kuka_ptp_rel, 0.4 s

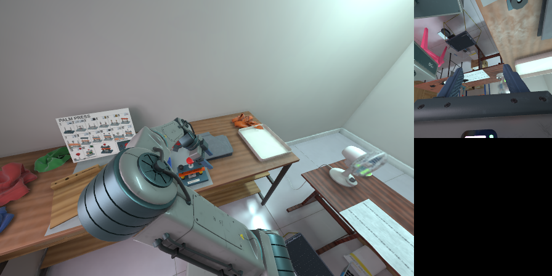R joints -88 40 -71 112 5 66 106, 422 137 1040, -1 -57 -82, 100 -2 0, 69. Torso joints 535. Base. Head 0 42. Camera 8 150 1554, 74 0 -67, 0 -100 0

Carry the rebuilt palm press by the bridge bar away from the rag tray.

PTP_REL {A1 -0.04, A2 -0.04, A3 -0.04, A4 0.05, A5 -0.02, A6 -0.02, A7 0.01}
SET_base({forward 66.1, left 6.3, turn_left 11.35})
